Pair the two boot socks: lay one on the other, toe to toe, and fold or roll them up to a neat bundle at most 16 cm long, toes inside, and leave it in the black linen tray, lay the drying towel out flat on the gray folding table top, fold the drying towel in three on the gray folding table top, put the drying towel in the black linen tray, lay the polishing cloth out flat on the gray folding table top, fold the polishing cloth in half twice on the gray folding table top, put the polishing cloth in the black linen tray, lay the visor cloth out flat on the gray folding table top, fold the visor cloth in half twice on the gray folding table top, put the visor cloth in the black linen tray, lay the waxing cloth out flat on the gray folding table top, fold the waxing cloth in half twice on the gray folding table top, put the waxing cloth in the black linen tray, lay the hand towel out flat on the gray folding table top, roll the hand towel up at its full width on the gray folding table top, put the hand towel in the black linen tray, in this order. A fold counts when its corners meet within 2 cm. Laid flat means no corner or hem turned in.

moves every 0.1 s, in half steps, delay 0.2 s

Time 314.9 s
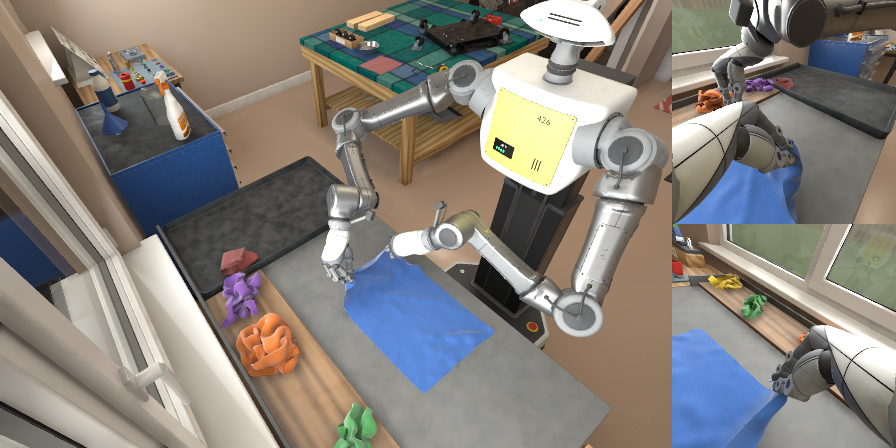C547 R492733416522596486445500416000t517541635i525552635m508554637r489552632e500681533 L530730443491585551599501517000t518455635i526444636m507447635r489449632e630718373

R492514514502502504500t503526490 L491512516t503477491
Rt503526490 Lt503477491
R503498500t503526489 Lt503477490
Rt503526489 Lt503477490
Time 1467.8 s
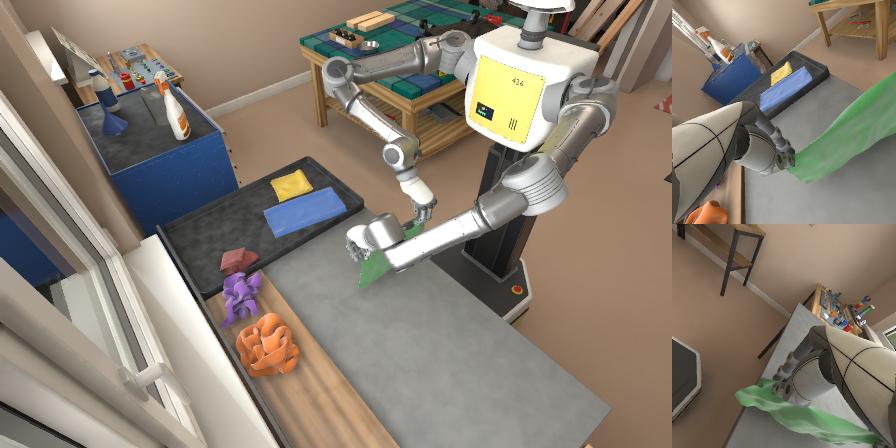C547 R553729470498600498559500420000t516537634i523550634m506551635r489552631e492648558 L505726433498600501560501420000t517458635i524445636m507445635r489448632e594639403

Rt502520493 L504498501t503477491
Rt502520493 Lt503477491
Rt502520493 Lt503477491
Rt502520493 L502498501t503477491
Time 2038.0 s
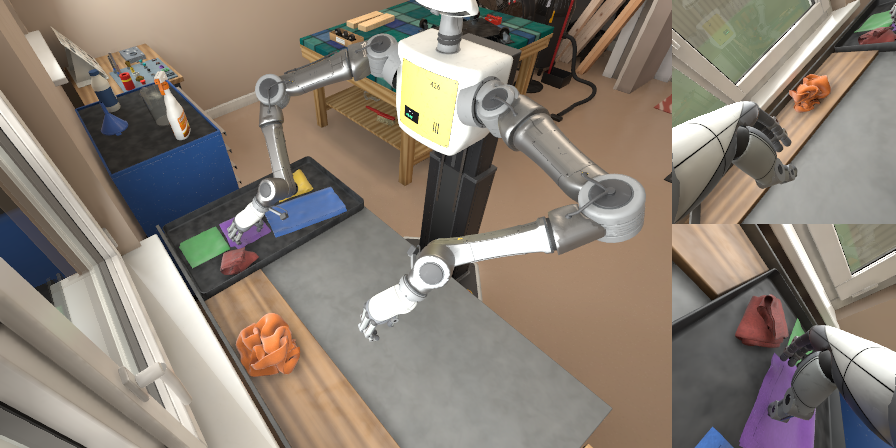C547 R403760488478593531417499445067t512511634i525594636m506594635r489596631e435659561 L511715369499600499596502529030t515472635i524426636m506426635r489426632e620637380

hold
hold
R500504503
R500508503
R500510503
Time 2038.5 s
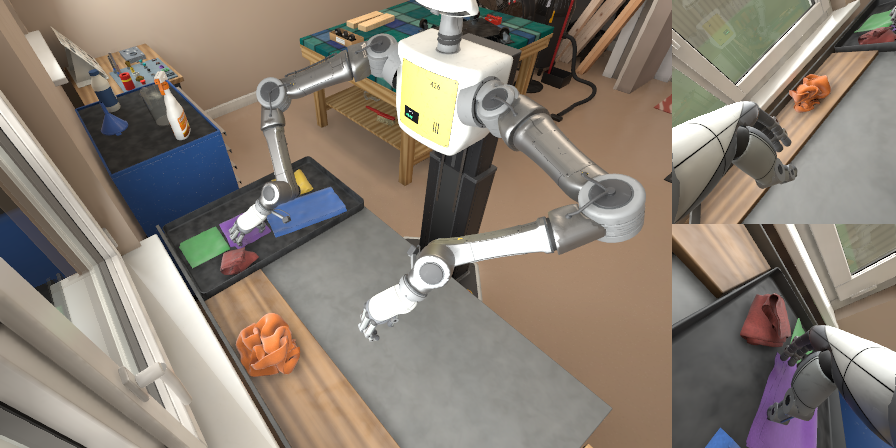C547 R403761488476592532416498445072t511507634i525595636m506595635r489596631e436661560 L511715369499600499596502529030t515472635i524426636m506426635r489426632e620637380

R500506503
R500504503
hold
hold
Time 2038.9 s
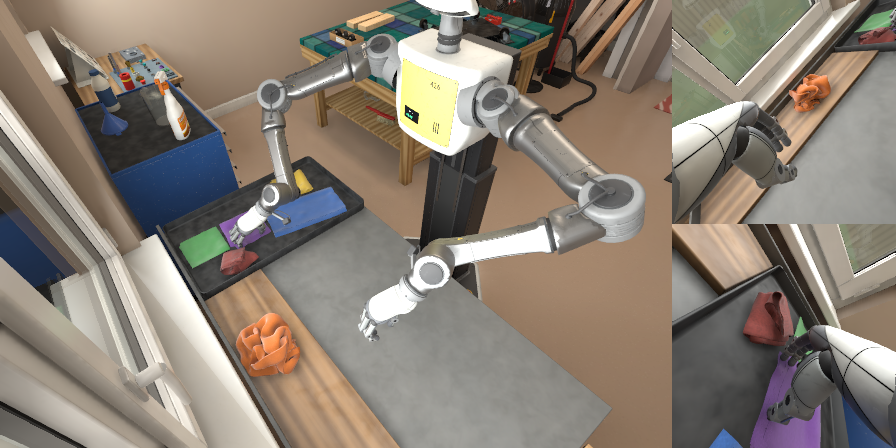C547 R403763488477592532416498445072t511507634i525595636m506595635r489596631e437663559 L511715368499600499596502529030t515472635i524426636m506426635r489426632e620637380

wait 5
R499500504
R499502504i501500499
R500504503
hold
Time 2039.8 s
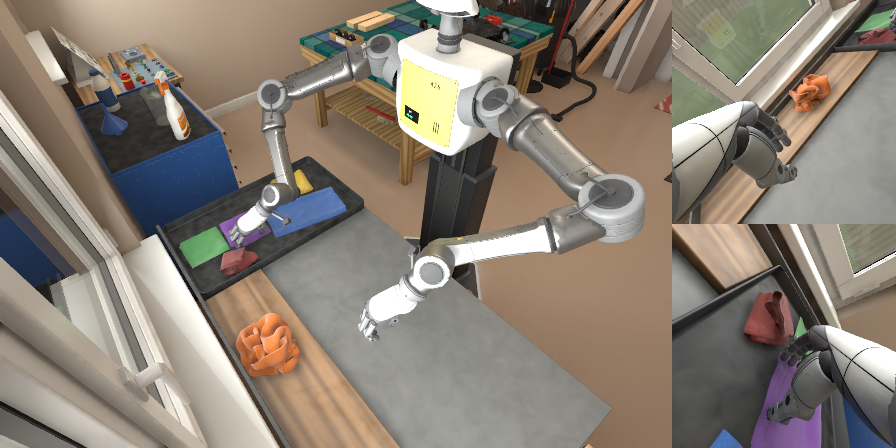C547 R403763488476592532416497445072t511507634i525595636m506595635r489596631e437663559 L512715369499600499596502529030t515472635i524426636m506426635r489426632e620637380

Rt500502500i500497501m500499500r500497500
Rt500507500i500494501m500497500r500493500
R500504503t500510500i500492501m500496500
Rt500508499r500495500
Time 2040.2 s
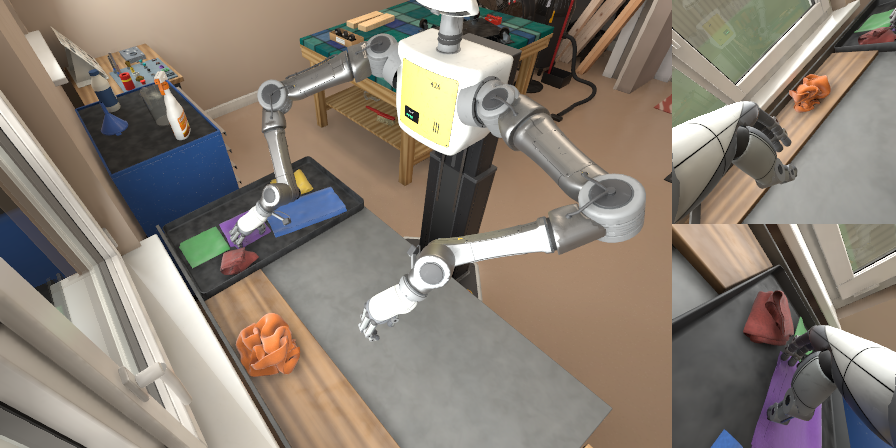C547 R403763488476592531416497445071t511507634i525595635m506594635r489594631e437663559 L512715369499600499596502529030t515472635i524426636m506426635r489426632e620637380

Rt500504500m500497500r500496500
Ri500493500m500496500r500495500
Rt499500500r500495500
Rt500499500r500496500
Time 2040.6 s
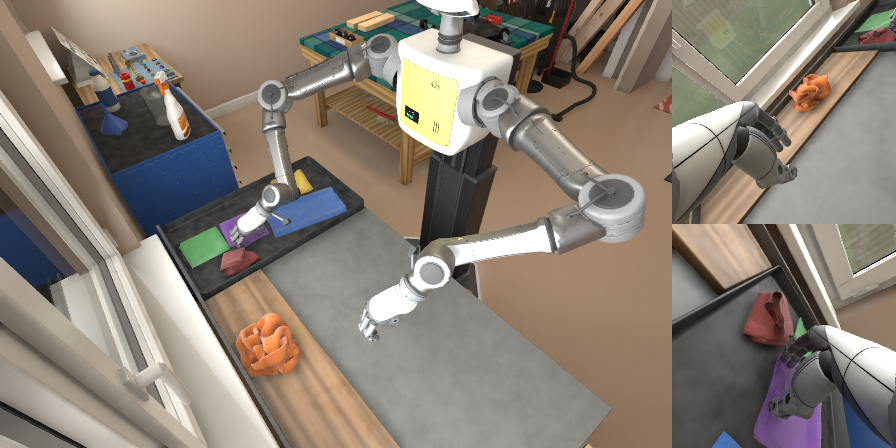C547 R403763487476592531416497445060t513515634i524592636m506590635r489587631e437663559 L512715368498600499596502529030t515472635i524426636m506426635r489426632e620637380

Ri501495500m500498500r500497500
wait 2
Rr500499500
R504504505
R504504505502500501500
hold
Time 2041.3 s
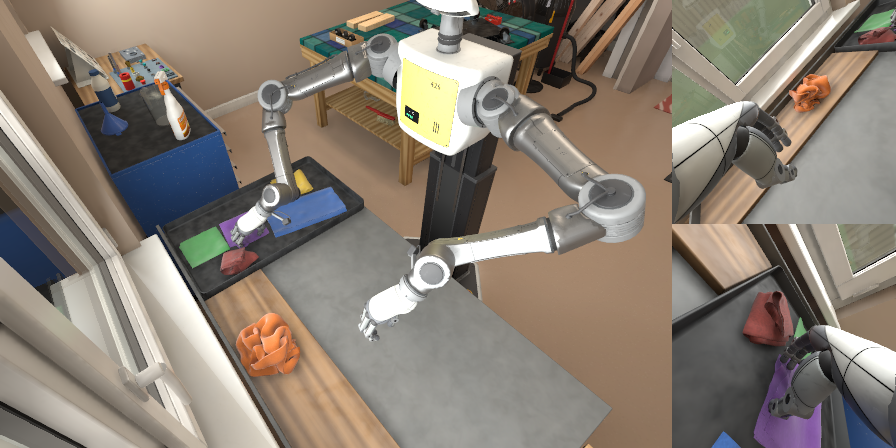C547 R403763487476592531416496445058t513514634i524590635m506586635r489582631e437663559 L512715369499600499596502529030t515472635i524426636m506426635r489426632e620637380

hold
Rr500499500
hold
R502506504
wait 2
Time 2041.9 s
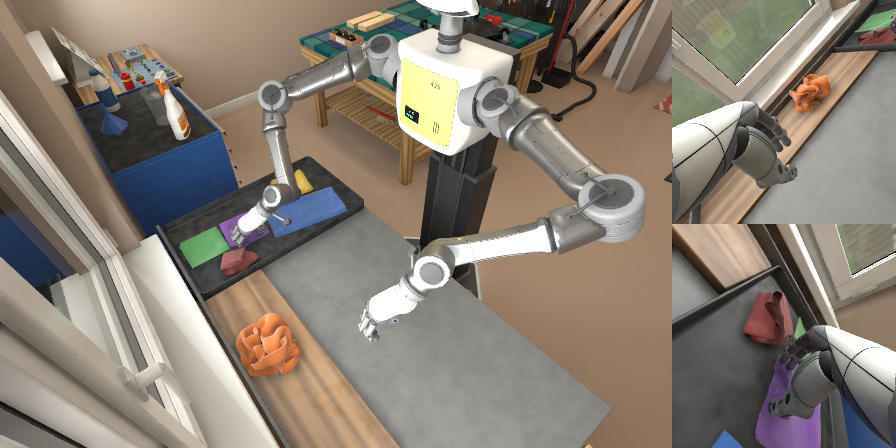C547 R403763488475591531416496445057t513514634i524589635m506586635r489580631e437664559 L512715369498600499596502529030t515472635i524426636m506426635r489426632e620637380

R504504508t500498500i501498500m500501500r500502500
R509504511t499492500i501505501m500508500r500510501
R511504512t498486499i500513500m500516500r500519501
R512504511t498484499i500514500m500517500r500522499
R510504510t498488499i500514499r500516499
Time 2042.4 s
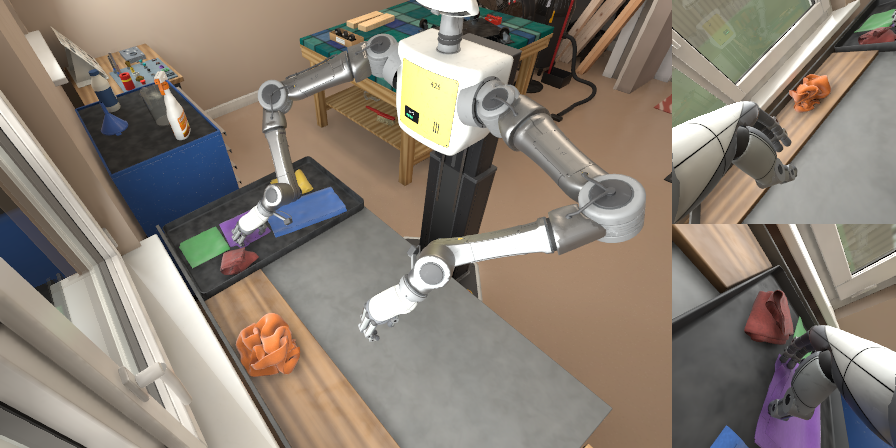C547 R404763488475592531417496445065t512510634i525592636m506591636r489587632e437664560 L512715368499600499596502529030t515472635i524426636m506426635r489426632e620637380

R510504507t499493500i501510499
R509502504t499496500
R509502504m500501500
hold
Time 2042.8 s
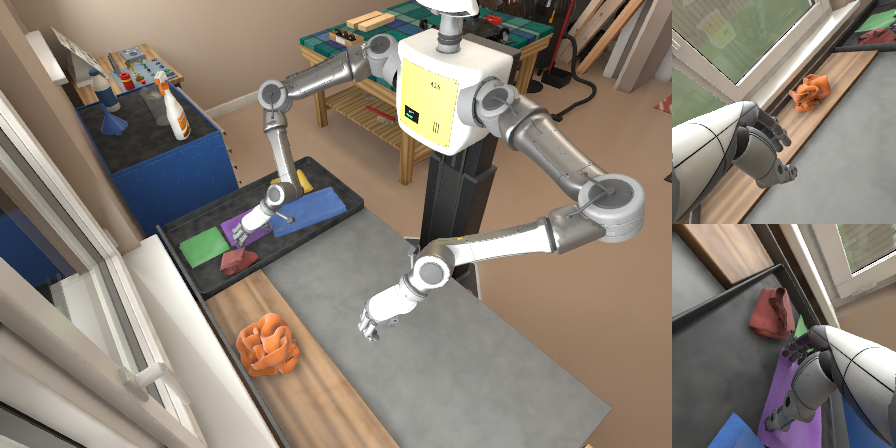C547 R406764490475591532416496445094t510496634i524607635m506605636r489606632e437664561 L511715369499600499596502529030t515472635i524426636m506426635r489426632e620637380

R502500504t500503501i501497501m500499500r500498500
R500494503t500509501i500493502m500497500r500495500
R502484501t500515502i500490502m500495500
R502474501t500517501i500489502m500495500
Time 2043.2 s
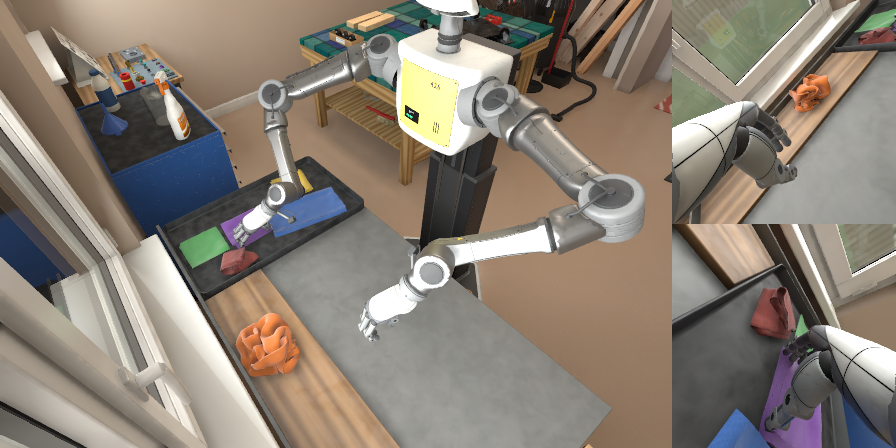C547 R407764490475591532416496445094t510496634i525609635m506605636r489605632e437664562 L511715369499600499596502529030t515472635i524426636m506426635r489426632e620637380

R500468503t499493499i500502499m500503500r500504500
R500478503t498488498
hold
hold
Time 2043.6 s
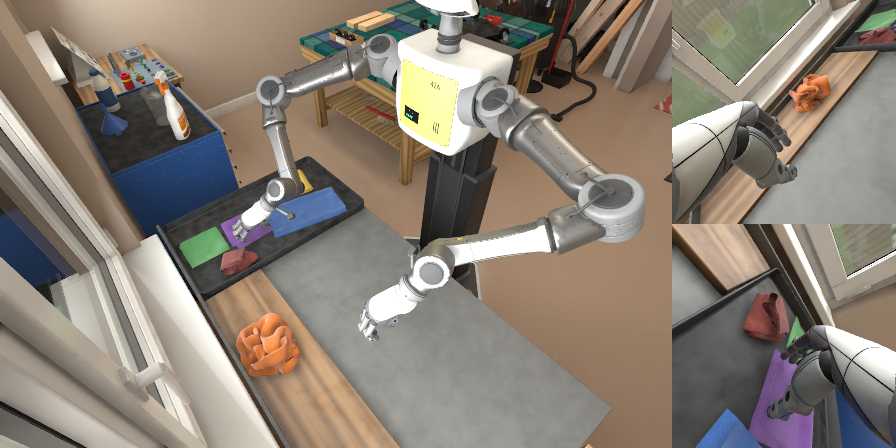C547 R407759490475592532416496445081t511505636i525601637m506603636r489604632e436661563 L511715369499600499596502529030t515472635i524426636m506426635r489426632e620637380

hold
R498496506499498494500
R494490508496496488500
R490482510495492482500
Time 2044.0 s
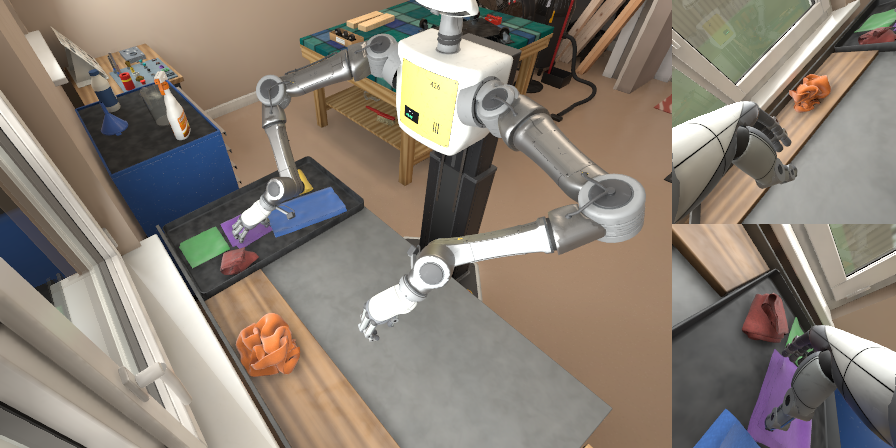C547 R407759490476592532417497445092t510497634i525605636m506606636r489606632e436661563 L511715368499600499596502529030t515472635i524426636m506426635r489426632e620637380

R488478514494490477500e491462523
R485476514494488474500
R484478513494488474500
R485478511493490475500
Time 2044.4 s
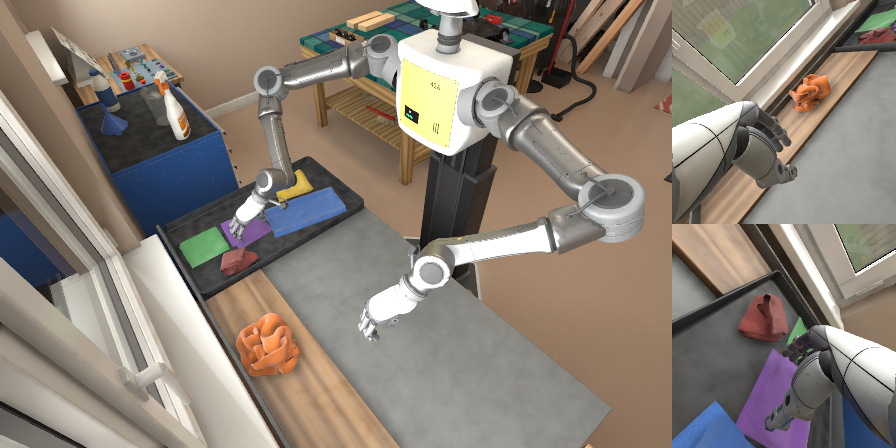C547 R405755492487595528420507440092t510497634i524605636m506606636r489606632e434655568 L511715369499600499596502529030t515472635i524426636m506426635r489426632e620637380

R486480512493490475500
R489482509495490479500
R491486509496494485500
hold
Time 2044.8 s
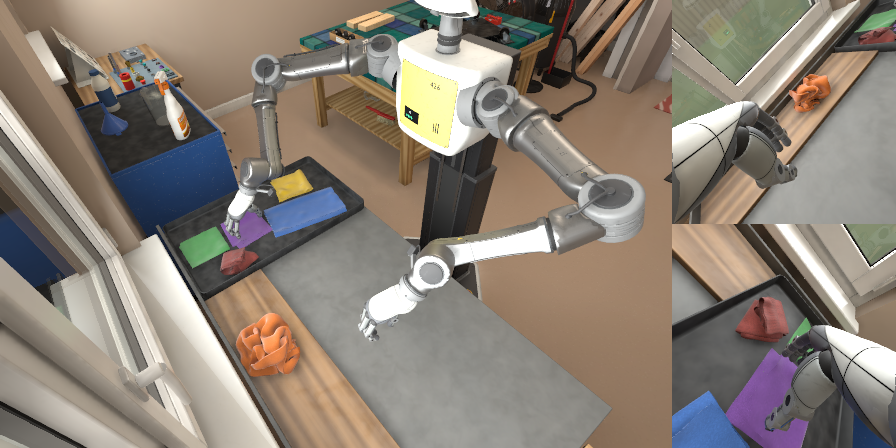C547 R403751494503597524428518433092t510497634i524605636m506606636r489606632e433648573 L511715369499600499596502529030t515472635i524426636m506426635r489426632e620637380

hold
R502498501500500500500
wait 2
R500500503
R500500503500498500500t500501500i500499500m500499500r500499500
R495498507501494498500t501504500i500495500m500495500r500495500
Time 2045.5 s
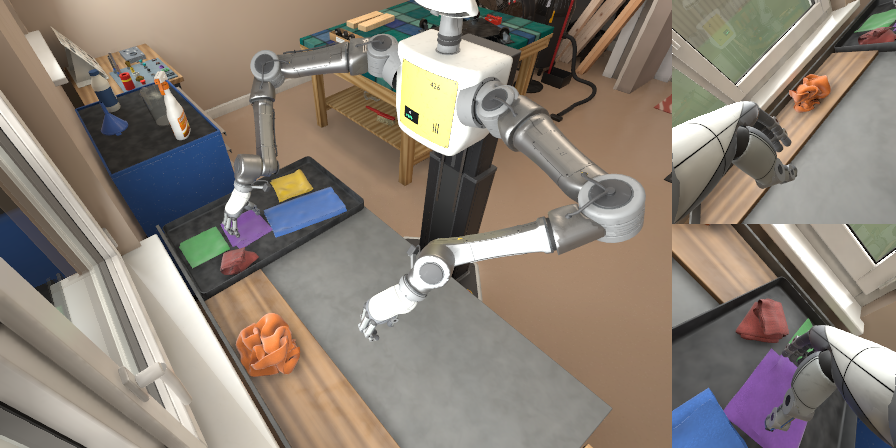C547 R402750494507597523430521431092t510497634i524605636m506606636r489606632e433645573 L511715369499600499596502529030t515472635i524426636m506426635r489426632e620637380

R488494511500488497500t501507500i500492500m500492500r500492500
R480492515500480497500t502510500i500490500m500490500r500490500
R475492519500472497500t502510500i500490500m500489500r500490500
R472490519501470496500t502510500i500490500m500489500r500489500e498470479
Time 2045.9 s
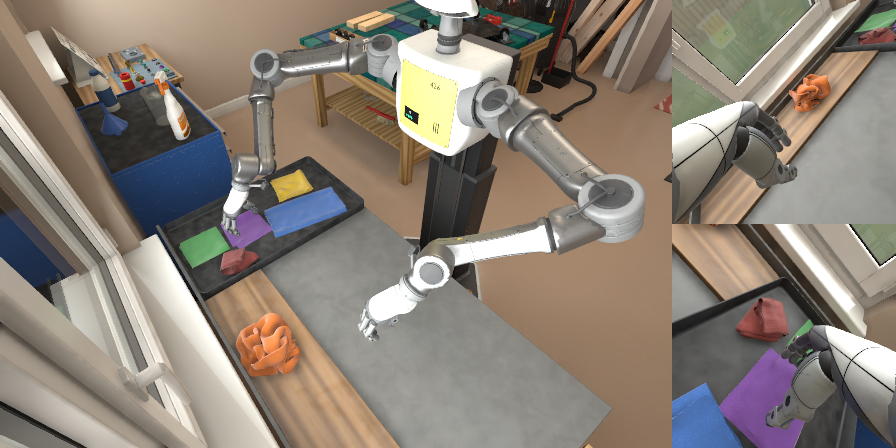C547 R400750496507597523435522427080t511502634i524599636m506599636r489600631e433644573 L511715369499600499596502529030t515472635i524426636m506426635r489426632e620637380

R472490519502470497500t502510500i500489500m500489500r500489500
R473490518502470497500t502510500i500489500m500489500r500489500
R475492519502470497500t502510500i500495500m500495500r500495500
R475492519501470496500t500503500i500495500m500495500r500495500
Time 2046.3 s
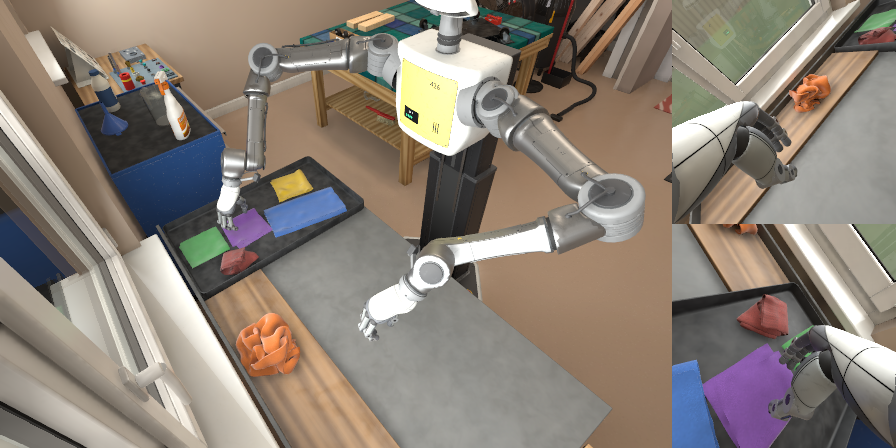C547 R394749500504597526453524415054t513515634i524585636m506586636r489586632e433638571 L511715369499600499596502529030t515472635i524426636m506426635r489426632e620637380

R477496518501468496500t500502500
R480498518502468497500t500501500
R480498518502470497500t501512498i500493499m500496499
R480498518502470497500t500502500i501500500m500499500
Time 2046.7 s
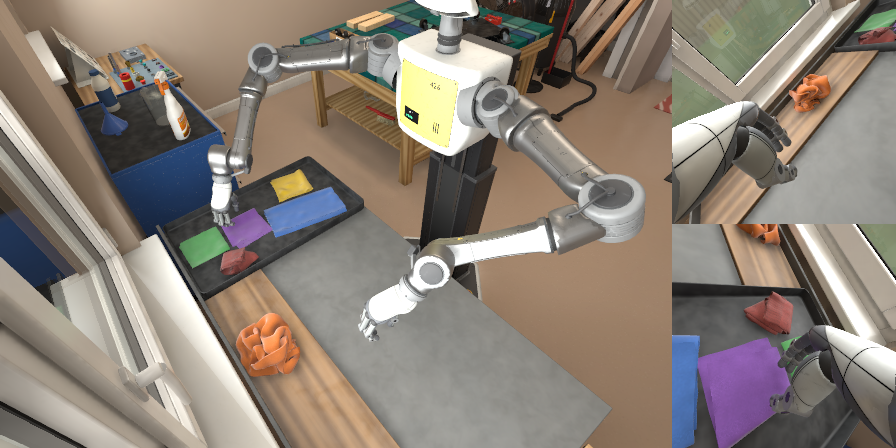C547 R388748503501596526474526407042t514521634i524579636m506579636r489580632e433637569 L511715369499600499596502529030t515472635i524426636m506426635r489426632e620637380

R483498517501470496500i500501500
R486498517502468497500i500503500
R486498517502468497500m500501500
R487500515503470500500e501526474
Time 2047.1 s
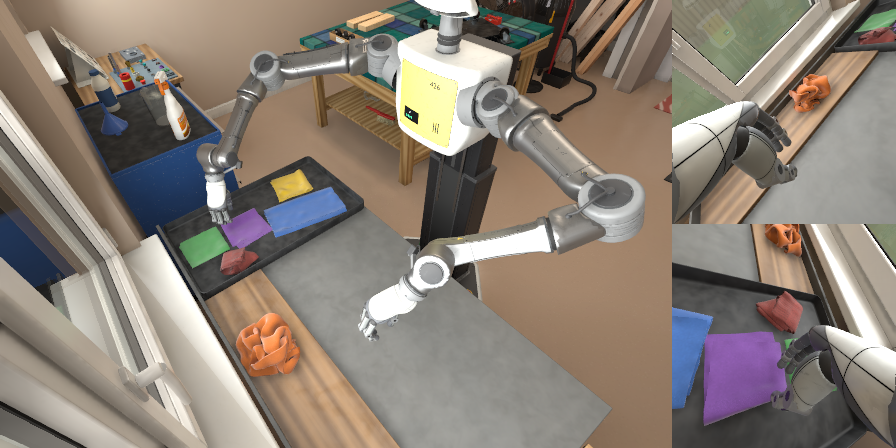C547 R383747507498596527496527404037t514524634i525578635m506578635r489579632e433644570 L511715369499600499596502529030t515472635i524426636m506426635r489426632e620637380

R489502516503470500500
R487502515503470502500
R486504517503470502500
R487506515503470502500
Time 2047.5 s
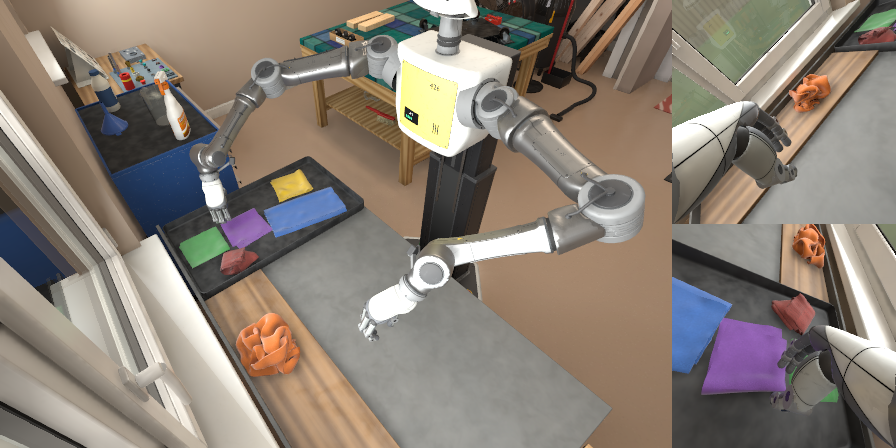C547 R379748510492596528518529406039t514523634i525578635m506579635r489579632e433649568 L511715369499600499596502529030t515472635i524426636m506426635r489426632e620638380

R490508515504470501500
R490508515504470501500
R490510515503470502500
R490510515502470501500
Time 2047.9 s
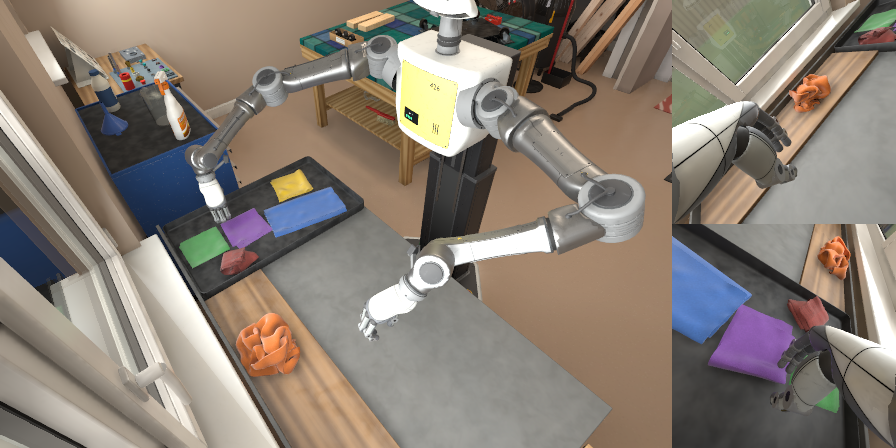C547 R376750513485595527539531413039t514523634i525578635m506579635r489579632e434655563 L511715369499600499596502529030t515472635i524426636m506426635r489426632e620638380

R491512516503468502500e515532433
R492512514503468502500
R496510509503470502500
R507510507504476501500e529544435
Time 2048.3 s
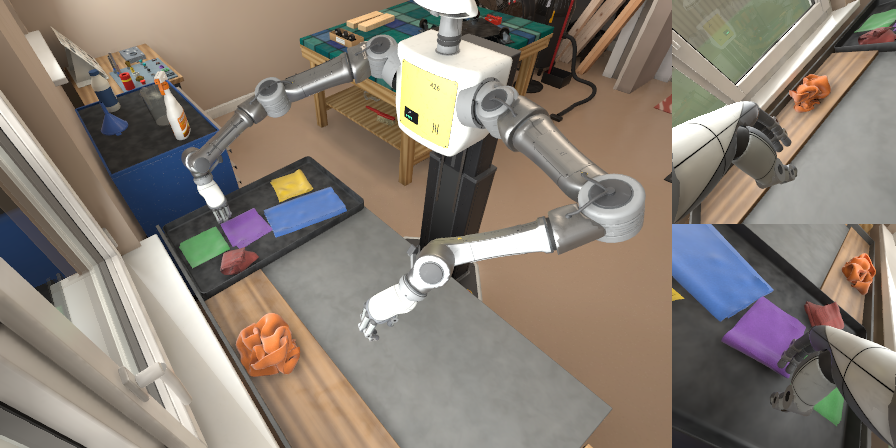C547 R372753515478594524557533425039t514523634i525578635m506579635r489579632e436660555 L511715369499600499596502529030t515472635i524426636m506426635r489426632e620638380

R510504510504484501500e517538480
R507500515503492502500
hold
hold
